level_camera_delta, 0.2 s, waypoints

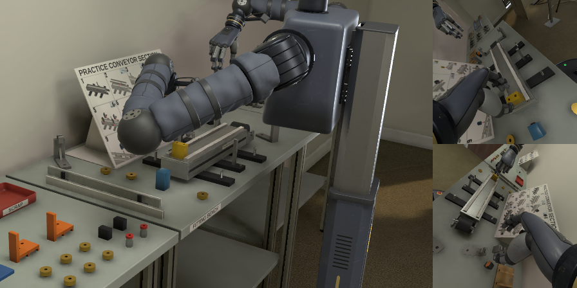R 62 461 2063, 0 100 -1, -57 0 -82, 64, tips 15 7 125, 24 86 126, 6 86 126, -10 40 66, -21 40 59. L -57 551 1622, -1 100 0, -47 -1 -88, 34, tips 15 -22 125, 24 -71 125, 7 -71 125, -10 -40 66, -22 -39 59. Base. Camera 684, 2 33 94, 100 -7 0

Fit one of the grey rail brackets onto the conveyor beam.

R500500500500500500499t500500500m500500500r500500500l500500500 L500497500500500500499t500500500i500500500m500500500r500500500l500500499
